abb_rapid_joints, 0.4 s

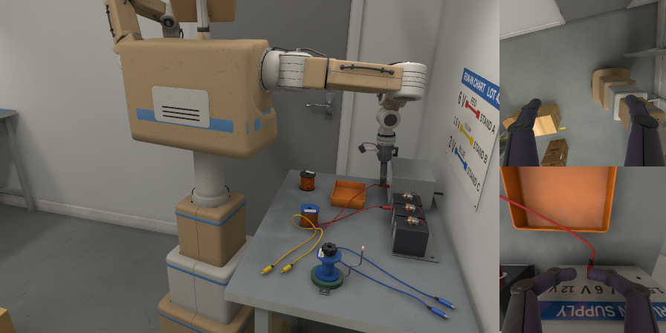R joints 80 72 -101 93 -69 -7 103, 323 -510 63, 1 -5 -100, 99 14 1, 15, tips 0 -16 129, 0 15 130. L joints -21 144 21 114 -55 39 -122, 343 376 323, 0 0 -100, 0 -100 0, 126, tips 0 75 146, 0 -74 147. Torso joints 605. Base. Camera -893 -613 604, 82 42 -39, 45 -89 -1
T_ROB_R: MoveAbsJ [79.8,71.7,-100.9,93.0,-69.3,-7.3,102.7], vmax, fine, tool0;
T_ROB_R: g_MoveTo 14.7;
T_ROB_R: Set_thumb [0.0,-16.3,129.2];
T_ROB_R: Set_index [0.0,15.0,130.2];
T_ROB_L: MoveAbsJ [-21.2,144.4,21.0,114.1,-55.0,38.9,-122.0], vmax, fine, tool0;
T_ROB_L: g_MoveTo 126.1;
T_ROB_L: Set_thumb [0.0,74.6,146.0];
T_ROB_L: Set_index [0.0,-74.1,146.5];
Set_torso [605.1];
Set_base [0.0,0.0,0.0];

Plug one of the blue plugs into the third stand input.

T_ROB_R: MoveAbsJ [79.2,90.9,-98.4,117.9,-73.5,-11.5,110.6], vmax, fine, tool0;
T_ROB_R: g_MoveTo 15.4;
T_ROB_R: Set_thumb [0.0,-16.2,130.2];
T_ROB_R: Set_index [0.0,15.4,130.2];
T_ROB_L: MoveAbsJ [-21.3,144.4,21.0,114.0,-55.0,39.0,-122.1], vmax, fine, tool0;
Set_base [0.0,0.1,0.0];
